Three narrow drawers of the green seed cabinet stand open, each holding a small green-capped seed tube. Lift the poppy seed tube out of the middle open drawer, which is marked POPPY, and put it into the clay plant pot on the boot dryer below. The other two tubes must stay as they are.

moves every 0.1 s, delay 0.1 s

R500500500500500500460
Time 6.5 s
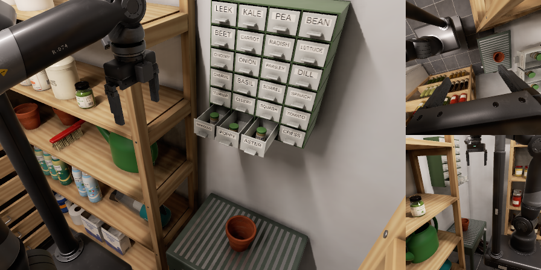C536 R457587391501600500550499587110e389563325

R504501500500497499460
R511503501500492499460
R519506501501487498500
R524508502501483497460
R526509503501481496460
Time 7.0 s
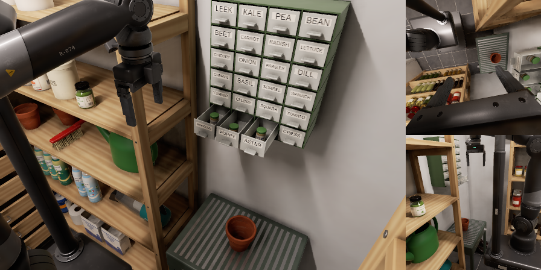C536 R464589391503600502535497594089e391563327

R527509504501481496460
R527508504501481496460
R527509505501481497462
R527509505501480497500
R527509505501481496500
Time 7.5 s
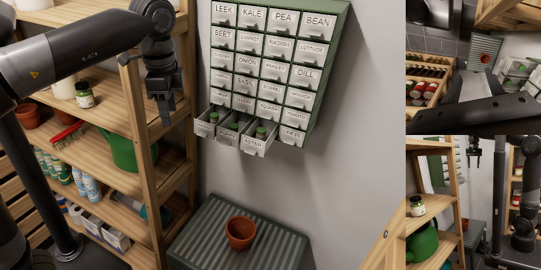C536 R476593393507600505505495600049e395563330

R526508506501481496500
R527509507501481496500
R527509508501480496500
R526509509501480496500
R525508510501481496500
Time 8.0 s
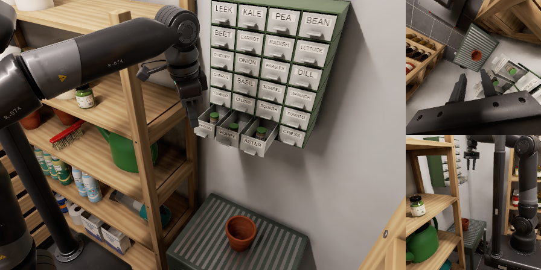C536 R490598397512599510470494595033e402563335

R525509511501481496500
R524508512501481496500
R524509514501481497500
R523508514501481497500
R522508516501480496500
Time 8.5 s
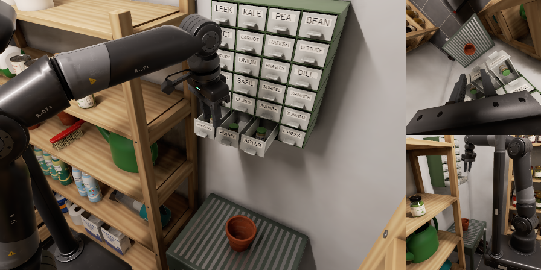C536 R504602404513598516437496578033e413565341

R521507518501480496500
R519507520501481496500
R517506519501483497500
R513505517501486497500
R509503511501490498500
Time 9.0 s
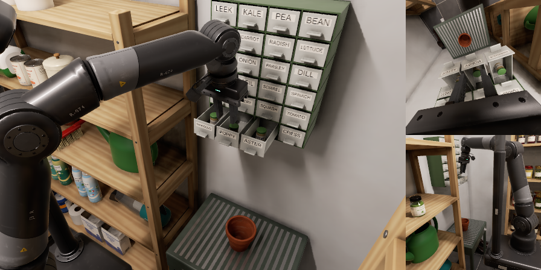C536 R512606413513597521417499556033e421568346

R503501505
hold
hold
R500500501
R502503504
R505507508
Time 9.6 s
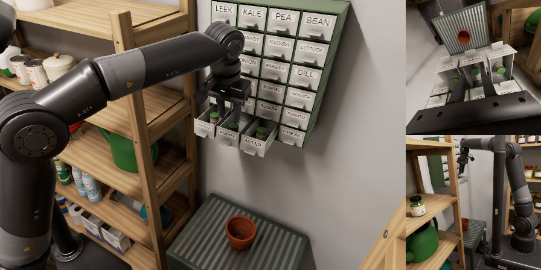C536 R513606415513597523414500551033e423569347

R507512512
R509516515
R508519513500499501500
R506519510
R504517506500500500500
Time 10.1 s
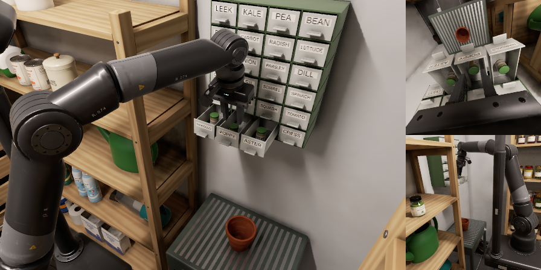C536 R517613421512597522413499550033e427571351

R502515504e499501505
R502512502
R501510503
R501507502
hold
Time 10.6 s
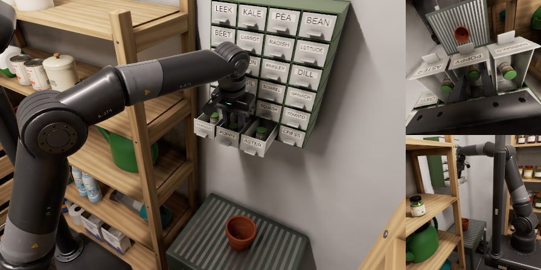C536 R518620423512597522413499550033e428571353

hold
hold
R500499499500500500466
hold
hold
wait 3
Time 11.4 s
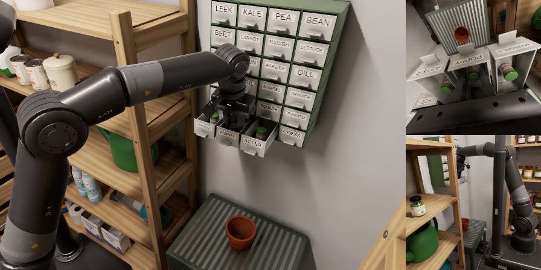C536 R518621423512597522413499550029e428571353

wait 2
R499498500
R499493499
R498486497
R498480495
R496477494
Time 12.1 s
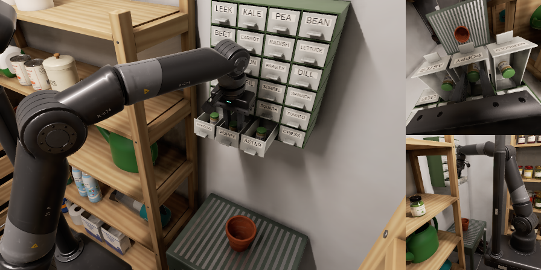C536 R518617422512597522413499550028e428571353

R496475494
R496477494
R498482496
R499489498
hold
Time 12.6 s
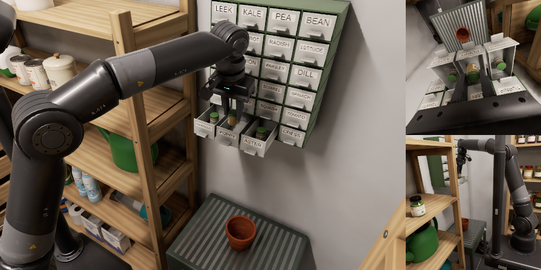C536 R516606420512597523413499550028e427571351

hold
hold
R496499494
R493499486
R487499474
R484503467
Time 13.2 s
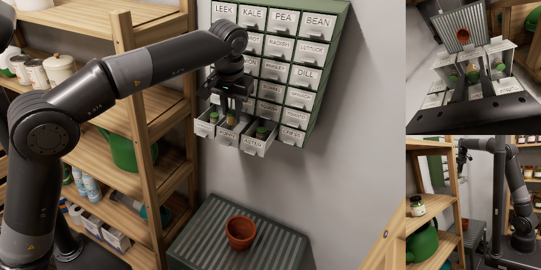C536 R515606417512597522413499550028e425570350

R482508462
R483516464
R486525467
R490533474
R495542481
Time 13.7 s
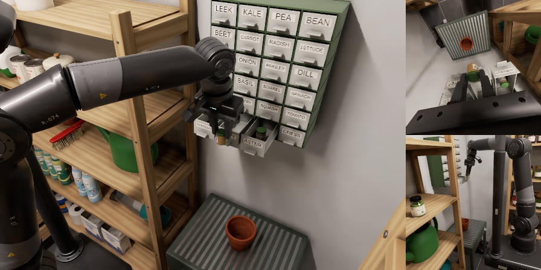C536 R507612400513597523413500550028e412565339

R498547487
R502552492
R503553495
R504555497
R504555497499500500500
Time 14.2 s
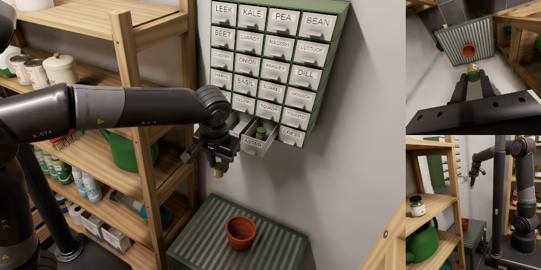C536 R507636394512597522413499550028e410564337

R504555498499500501500
R505554499499500501500
R506554500499500501500e523507514
R507554502e525509517
R509553505498500500500
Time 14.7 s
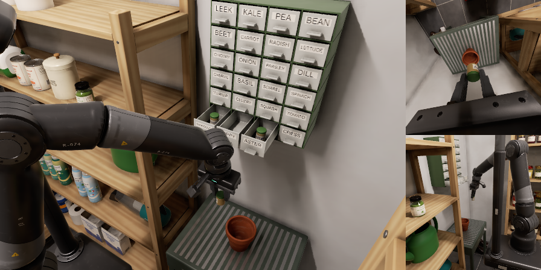C536 R510665393511597521413499550028e420567342

R511552507
R513551511499500501500
R515550514499500501500
R518548518
R520546521499500500500
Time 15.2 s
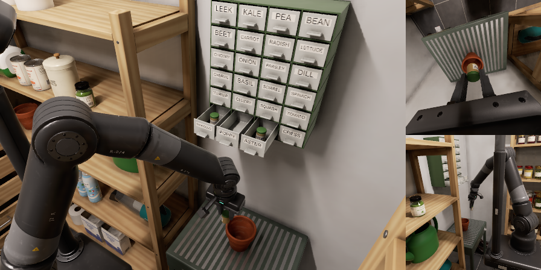C536 R515692397509598518413499550028e437575352

R523542525499500500500
R524539528498500500500
R524533528
R522527527499500500500
R517517522
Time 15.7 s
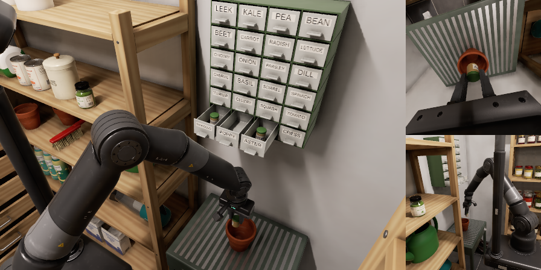C536 R526713410508598516413499550028e454590365

R512511515500500500500
R506504507
R502501503
hold
hold
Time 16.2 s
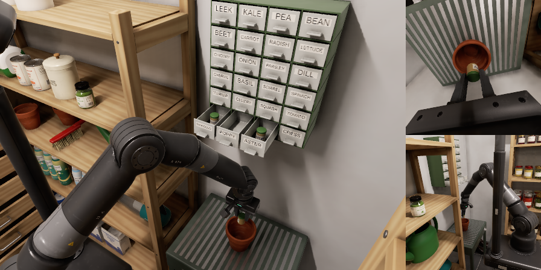C536 R532719417508598516414499550028e459596370

R500506500
R501515500e504508507
R501527501e509515509
R501535502
R501543501
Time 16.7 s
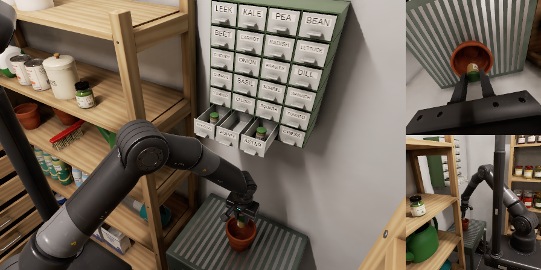C536 R532728418508598515414499550028e463602373

R500546501
R500545500
R500539500
R500530499
R500521500
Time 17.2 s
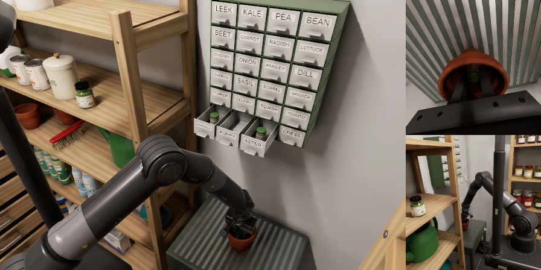C536 R532749418508598516414499550028e471614376

R500514500
R500510500
hold
R500502500
hold
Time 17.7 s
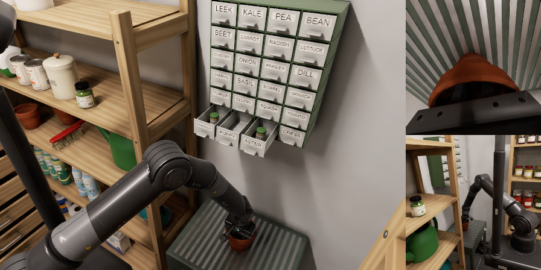C536 R532754418508598516414499550028e473617376

R500500500
hold
hold
R500499500
hold
R500499500
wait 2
R500499500500500500515
R500499500500500500506
hold
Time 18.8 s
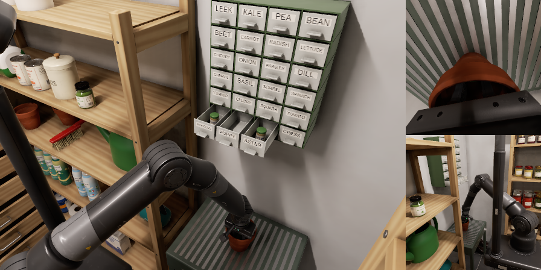C536 R532754418508598516414499550028e473617376

R500500500
hold
hold
R500497500
R500492499
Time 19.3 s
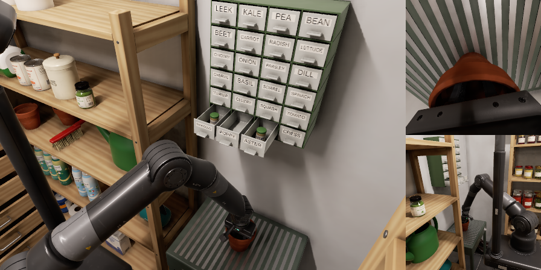C536 R532753418508598516414499550034e473617376

R499484499
R499477498
R498470498
R498463496
R497458495500500500540e481472494
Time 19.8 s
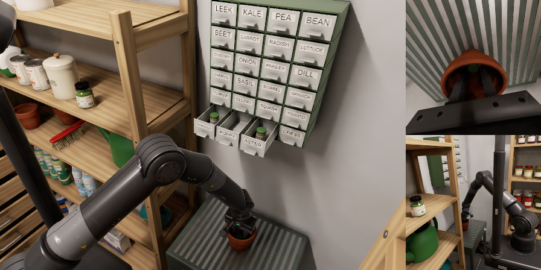C536 R532743417508598516414499550034e470611374

R495457492500500500540
R493460490500500500540
R493464487499500501540
R493472489499500501540
R494480491500500500540
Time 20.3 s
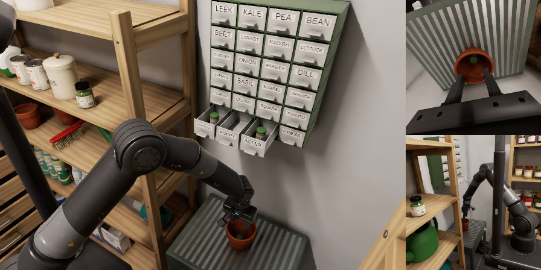C536 R529723412508599515413499550049e460597369

R496488494500500500540
R499495498500500500540
R500499500500500501538
hold
R500500500500500500500
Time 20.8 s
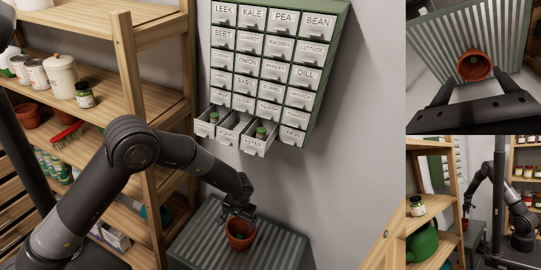C536 R528719410508599515414499550094e457593366

hold
hold
hold
hold
hold
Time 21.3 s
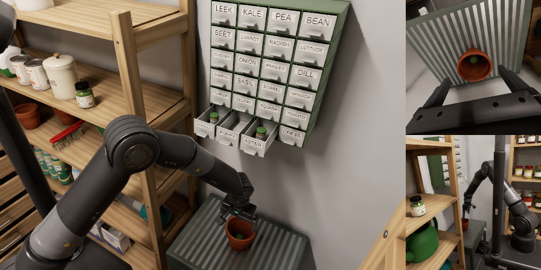C536 R528719410508598515414499550110e457593366

hold
hold
hold
hold
hold
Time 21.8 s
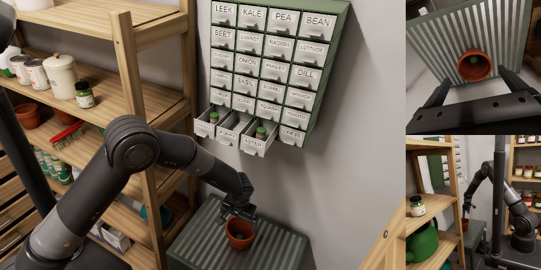C536 R528719410508598515414499550110e457593366

done
